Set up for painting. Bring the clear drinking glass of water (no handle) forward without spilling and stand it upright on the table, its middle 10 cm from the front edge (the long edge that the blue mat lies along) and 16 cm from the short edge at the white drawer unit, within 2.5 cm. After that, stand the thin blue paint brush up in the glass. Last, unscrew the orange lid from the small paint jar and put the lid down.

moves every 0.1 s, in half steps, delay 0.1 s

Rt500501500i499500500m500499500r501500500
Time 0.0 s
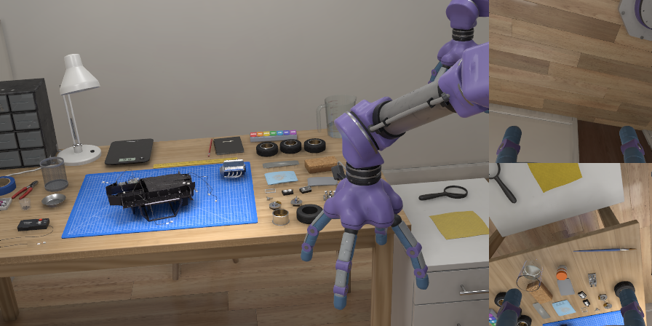C525 R651672722500600500414500449195t500390679i609500679m500609679r391500679 L545672506500600500548500588196t500610679i610500679m500390679r390500679

R492504499498500506500t500512500i488500500m500488500r512500500
R481508500498498514500
R462516500495496528500t500510500i489500500m500489500r511500500
R438522497491494541500t500506499i490500499m500490499r510500499
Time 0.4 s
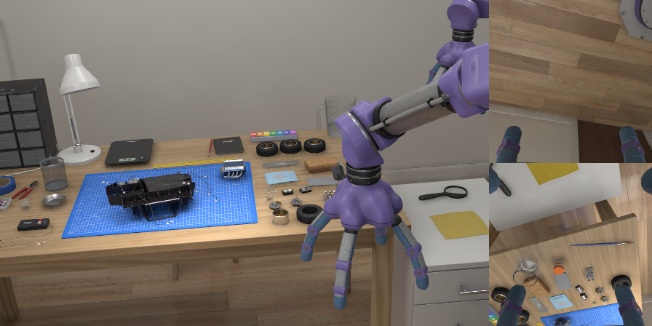C525 R648673722493600498415493448177t500401679i598500679m500598679r402500679 L545672506500600500548500588196t500610679i610500679m500390679r390500679

R422520496490494551500t500505500i489500500m500489500r511500500
R411514496490496558500t500505500i489500500m500489500r511500500
R405504495492498558500t500507500i488500500m500488500r512500500
R404494496492502556500t500508500i489500500m500489500r511500500
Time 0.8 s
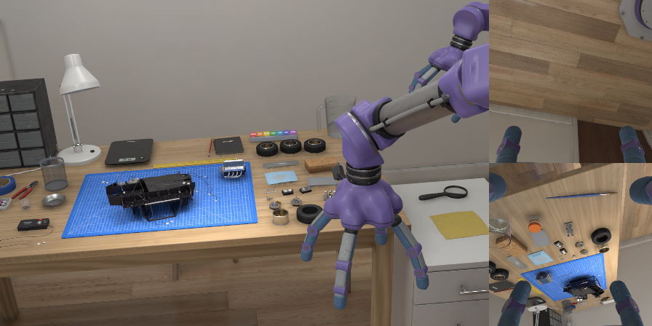C525 R630676721457590490426459447159t500408679i586500679m500586679r414500679 L545672506500600500548500588196t500610679i610500679m500390679r390500679

R406480499494504557500t500509500i489500500m500489500r511500500
R406470503494506559500t500509500i488500500m500488500r512500500
R408460510494510559500t500509500i490500500m500490500r510500500
R411452515494512559500t500509500i495500500m500495500r505500500
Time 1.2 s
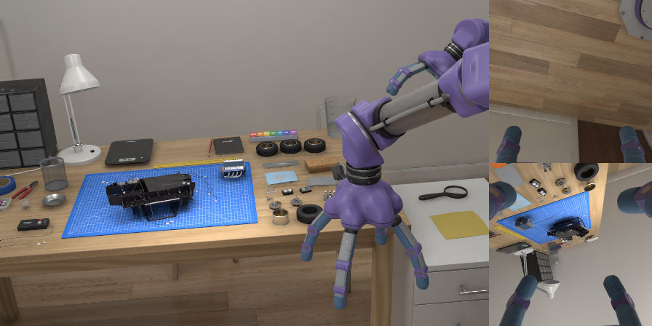C525 R609670720425565488447430452134t500419679i572500679m500572679r428500679 L545672506500600500548500588196t500610679i610500679m500390679r390500679

R418444520494514557500t500509500i497500500m500497500r503500500
R429440525493518554500t500509500
R439440533492520552500t500502500i492500499m500492499r508500499
R450440538491522548500t500502500i499500500m500499500r501500500
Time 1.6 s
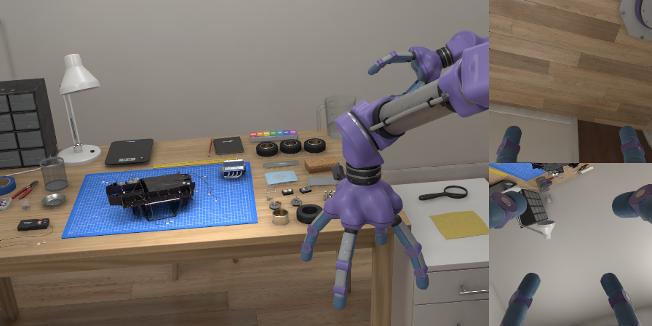C525 R593657725405531495474412460118t500430679i568500679m500568679r432500679 L545672506500600500548500588196t500610679i610500679m500390679r390500679

R460440546490524545500t500502500
R468440553488526544500
R476446562486530542500i502500500m500502500r498500500
R484452568483532539500
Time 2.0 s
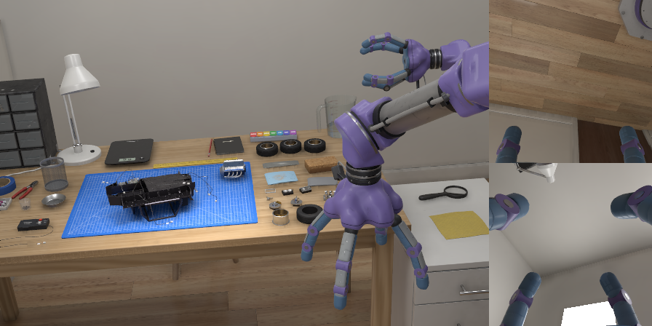C525 R584643736401500511497405470115t500432679i567500679m500567679r433500679 L545672506500600500548500588196t500610679i610500679m500390679r390500679

R492460575479534538500
R501468582478536535500
R506480586478538531500
R513492590474540527500
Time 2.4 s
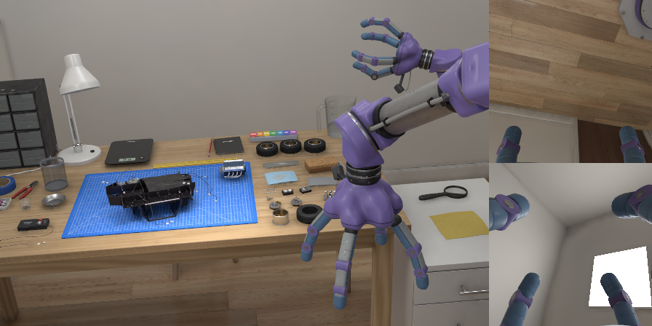C525 R584634754409479536516403483116t500432679i568500679m500568679r432500679 L545672506500600500548500588196t500610679i610500679m500390679r390500679

R519508592469540524500
R523526591466540521500
R526542588462540515500
R527556584458540512500
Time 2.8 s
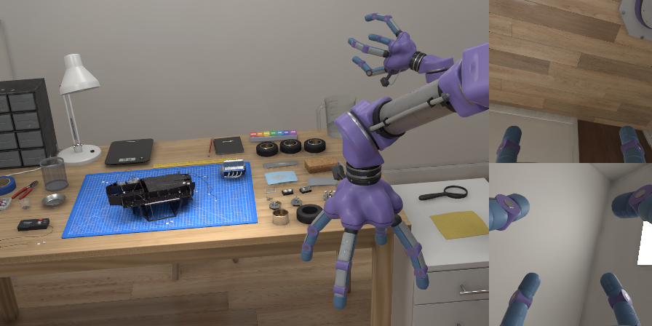C525 R588637774427477564529404499116t500432679i568500679m500568679r432500679 L545672506500600500548500588196t500610679i610500679m500390679r390500679

R526572576456538507500
R525588565453536502500
R525602552450532499500
R522612536449530496500
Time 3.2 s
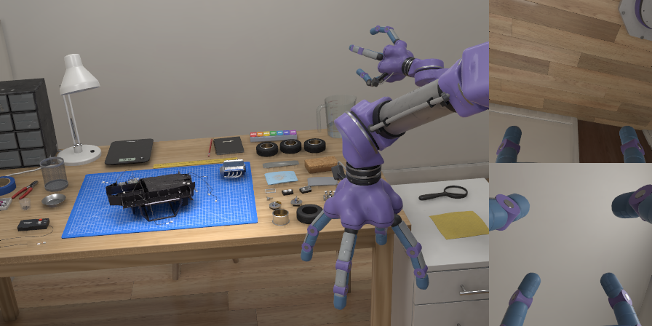C525 R594651789444495583535408518116t500432679i568500679m500568679r432500679 L545672506500600500548500588196t500610679i610500679m500390679r390500679

R518614523447526494500
R511612506446520491500
R507610492447514487500
R502606475447508487500
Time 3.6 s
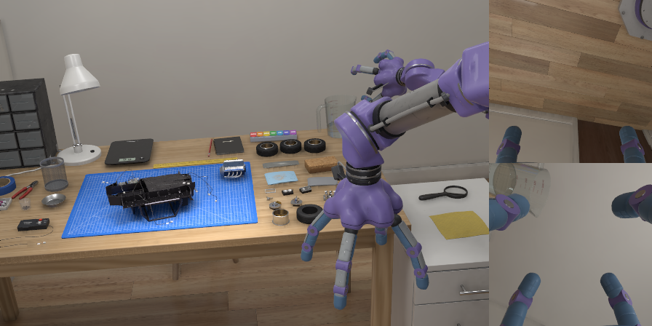C525 R598677794460529587537419545116t500432679i568500679m500568679r432500679 L545672506500600500548500588196t500610679i610500679m500390679r390500679

R497600463447504487500
R493594449447500487500
R488588439448498485500
R486578432450494486500
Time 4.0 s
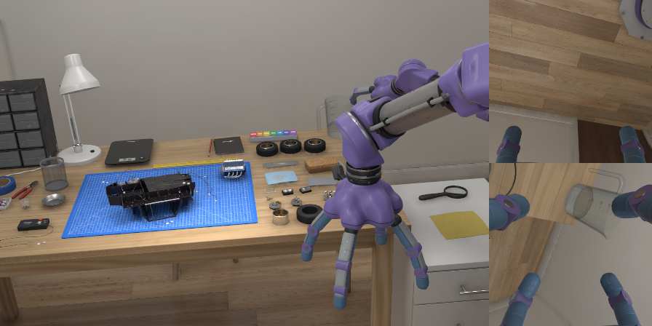C525 R598700786467563570532437571116t500432679i568500679m500568679r432500679 L545672506500600500548500588196t500610679i610500679m500390679r390500679

R485564434455490490500
R491544451467492491500
R495524469478496495500
R496508486
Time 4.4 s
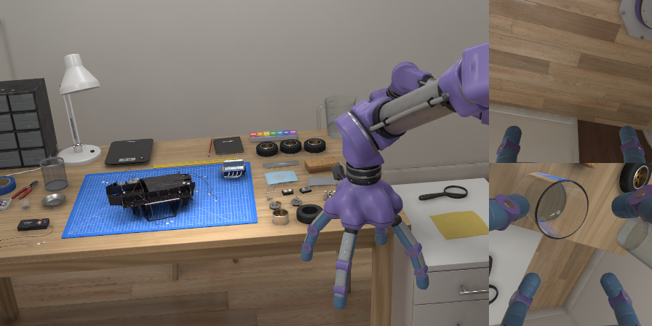C525 R595715771470584545523461589116t500432679i568500679m500568679r432500679 L545672506500600500548500588196t500610679i610500679m500390679r390500679

R499502497
hold
hold
R492502499
